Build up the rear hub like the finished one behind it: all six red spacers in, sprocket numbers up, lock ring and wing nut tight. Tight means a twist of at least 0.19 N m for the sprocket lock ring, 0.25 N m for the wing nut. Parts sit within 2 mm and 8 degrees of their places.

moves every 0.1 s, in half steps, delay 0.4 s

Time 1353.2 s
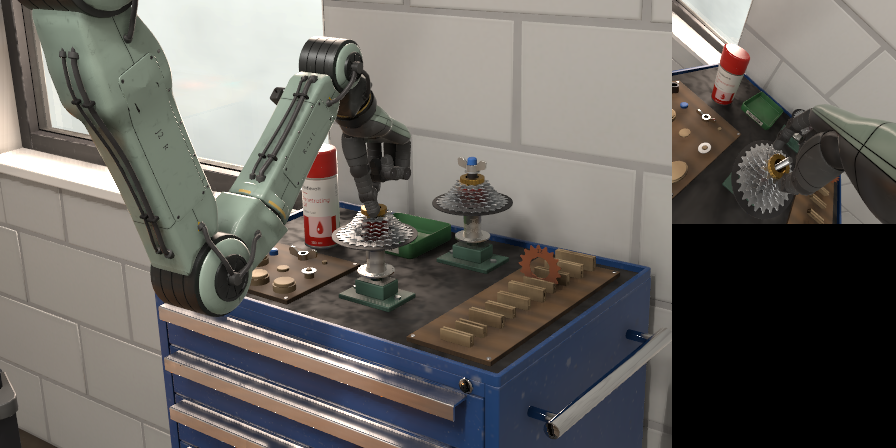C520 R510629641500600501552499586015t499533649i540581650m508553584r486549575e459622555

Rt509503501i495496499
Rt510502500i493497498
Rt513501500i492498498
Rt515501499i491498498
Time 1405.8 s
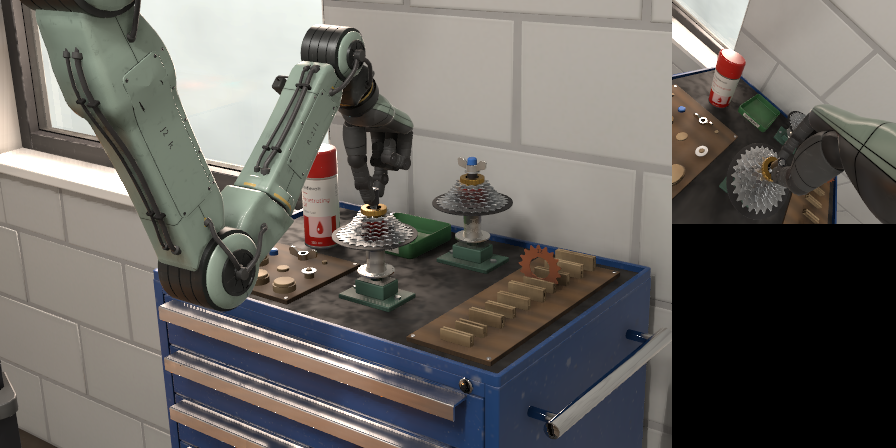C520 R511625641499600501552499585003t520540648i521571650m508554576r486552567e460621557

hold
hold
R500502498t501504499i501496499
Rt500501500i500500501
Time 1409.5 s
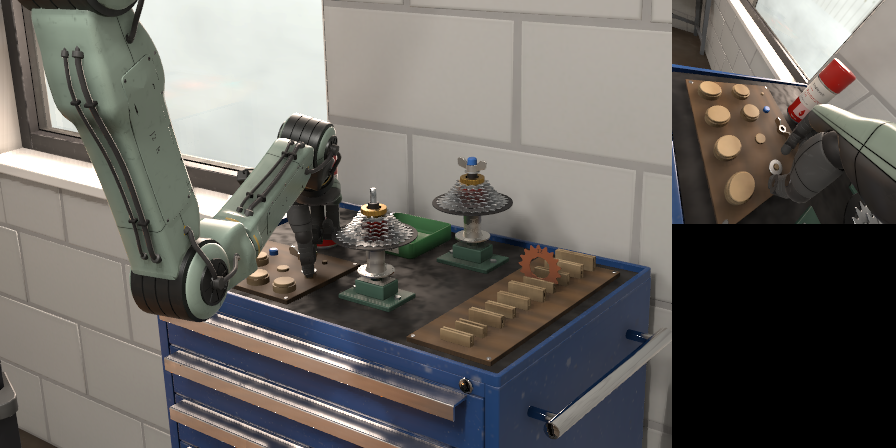C520 R484661660499600500503500600023t519527649i519585650m508552589r486548579e452624554

R502506496t500505499i501493499m500500499r500500499
R500506496t500502500i500497500m500500501r500500501
R500506498t500501500m500500501r500500501
R500504500i500501500
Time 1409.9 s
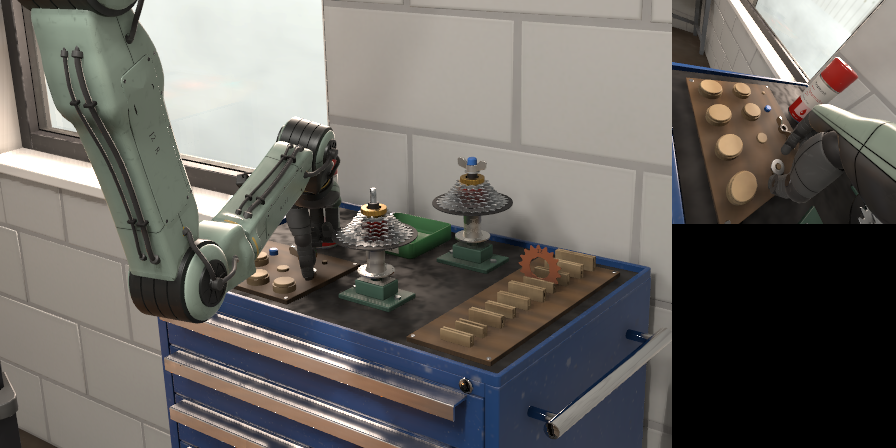C520 R484661660499600501503499600022t519527649i520585650m508552589r486548579e452624554

R500504500
hold
R500500500
hold
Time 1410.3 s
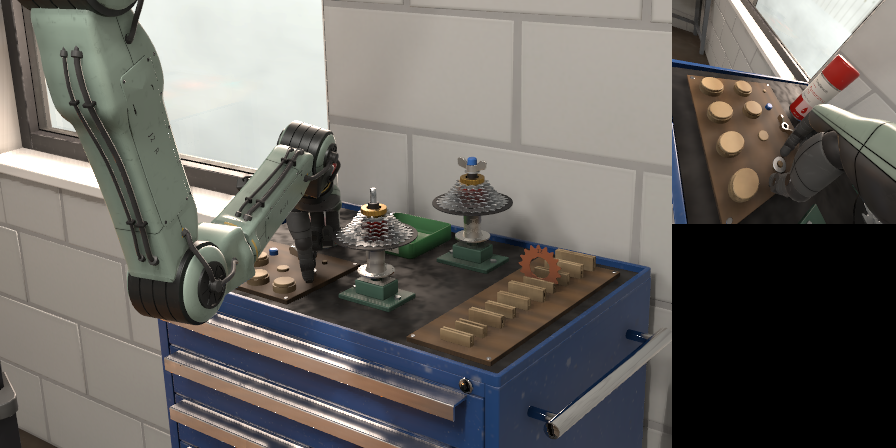C520 R484662660499600501503499600018t519530649i520582650m508552590r486548580e452624553

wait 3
Ri499501500
Ri499500500
Rt500504500i500496500
Rt500507500i501495500
Rt500504500i501494500
Rt500504500i501495500
Rt500500499i500499500
Rt500504499i500496499m500500498r500500498
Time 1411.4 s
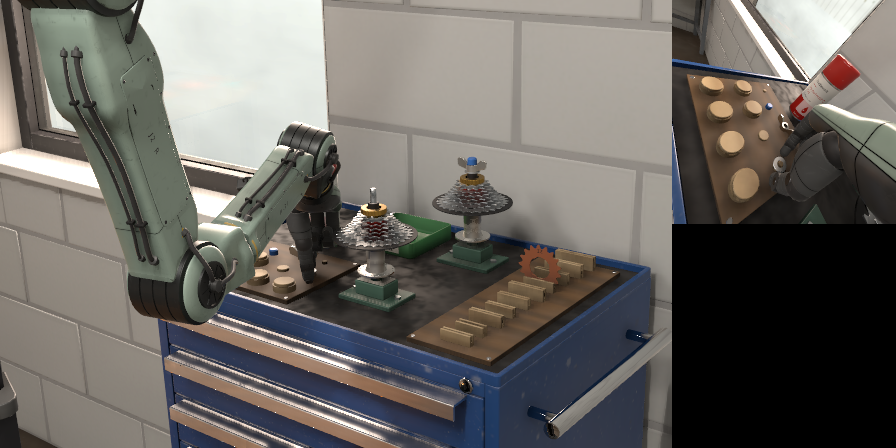C520 R484663660499600501503499600015t519532649i520580650m508552590r486548580e451624553

Rt500505499i500494498m500499496r500500496
Rt501506499i501494498
Rm500500496r500500496
Rt501506499m500500496r500500497
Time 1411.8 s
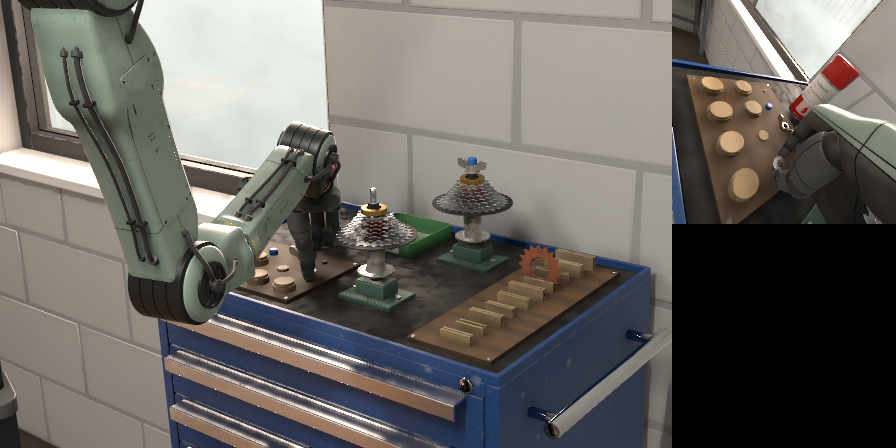C520 R484663660499600501503499600011t520535648i521577650m508552590r486548580e452624553

Rm500500496r500500497
Rm500500496r500501497
hold
Rm500501497r500501497
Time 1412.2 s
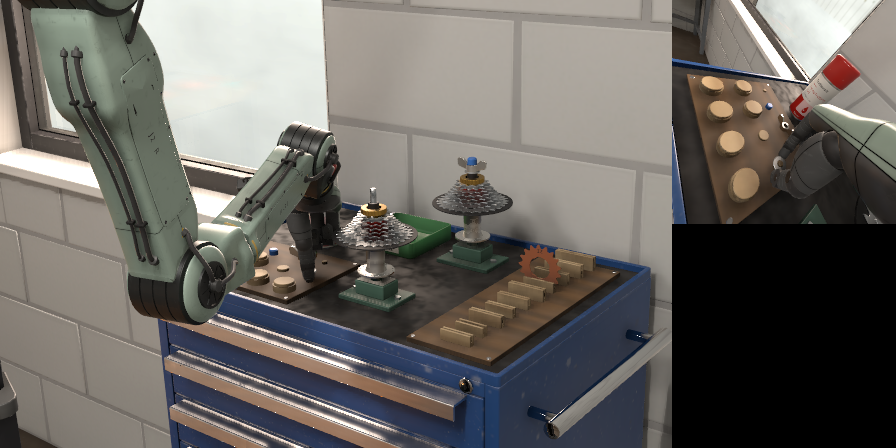C520 R484663660499600501503499600009t520535648i521575650m508552585r486548575e452624553

hold
hold
hold
R500498500
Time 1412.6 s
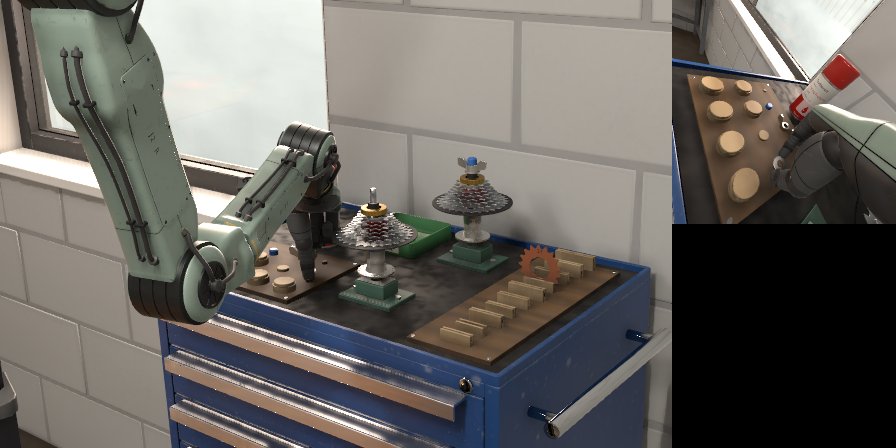C520 R484663660499600501503499600009t520536648i521575650m508552580r486550571e452624553

R500496498
R500492498
R500492498
R500488500
R500486500
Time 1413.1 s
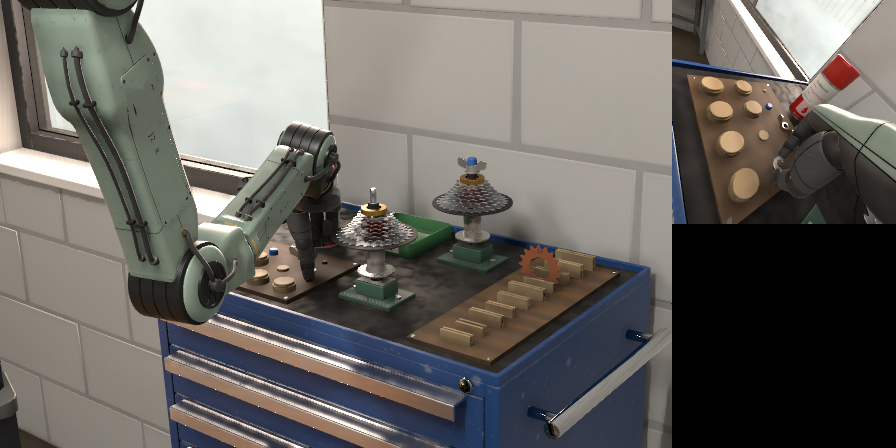C520 R484662660499600501503499600009t520536648i521575650m508553579r486550570e452624553

hold
hold
R500500500
hold
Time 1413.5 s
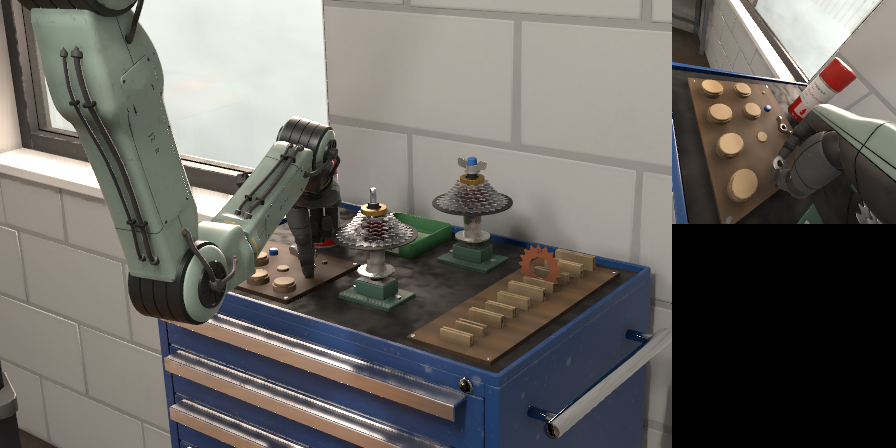C520 R484660659499600501503499600009t520536648i521575650m508553579r486550570e452624553

R500498500
R502488500
R502472500
R502456500
R502442500
R502430500498502500500
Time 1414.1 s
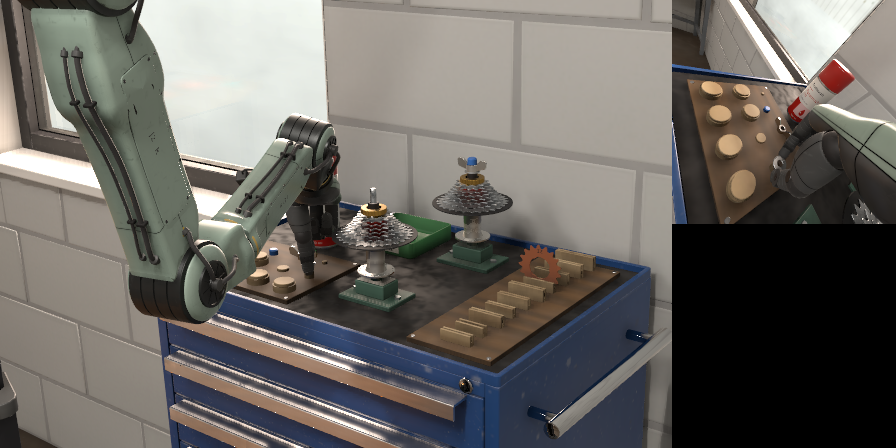C520 R484659659499600501503499600009t520536648i521575650m508553579r486550570e452624554

R504424498498504500500
R505424495498506502500
R509424495498510502500
R519428490498514500500
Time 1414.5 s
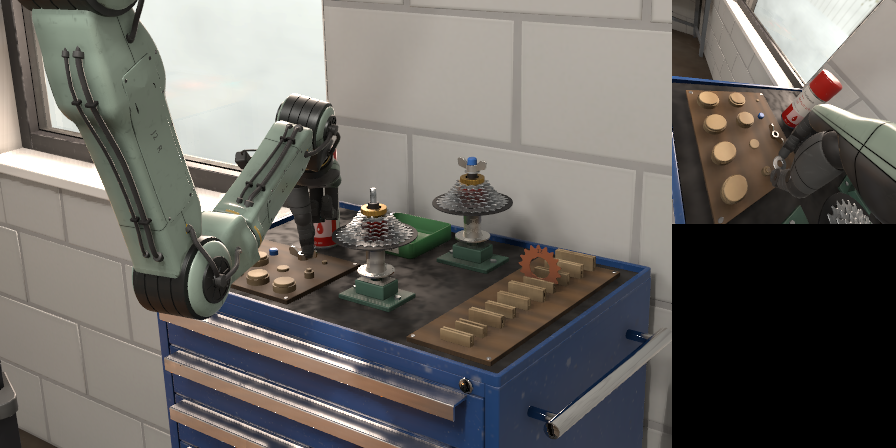C520 R484650659499600501503499600009t520536648i521575650m508553579r486550570e453623556

R526434485498516500500
R538442477498522500500
R549450468500526500500
R552458464500528500500
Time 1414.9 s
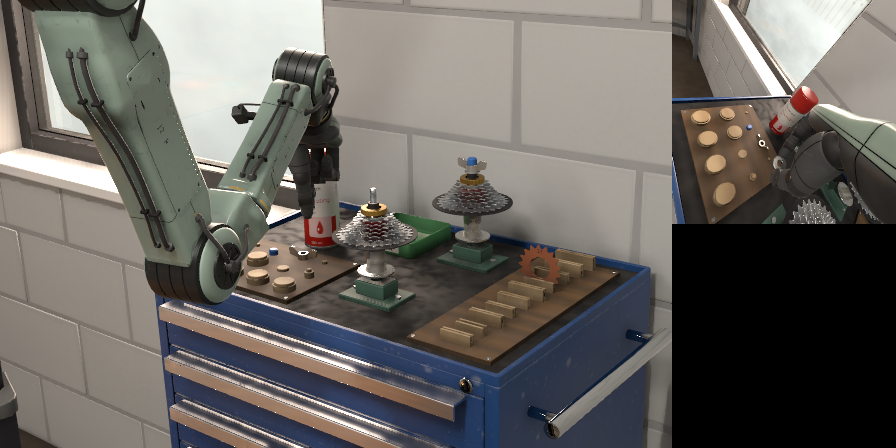C520 R485633658499600501508499600009t520536648i521575650m508553579r486550570e456621562

R556468459498530500500
R559482457498528500500
R562498459498526500500
R554512463498522498500
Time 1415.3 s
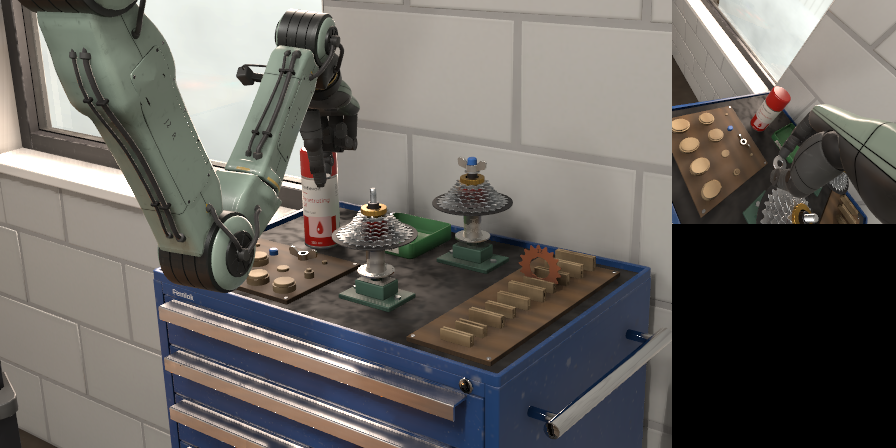C520 R493620653499600501524499597009t520536648i521575650m508553579r486550570e460619565

R541520473500516498500
R522524485
R507524495
R500516500
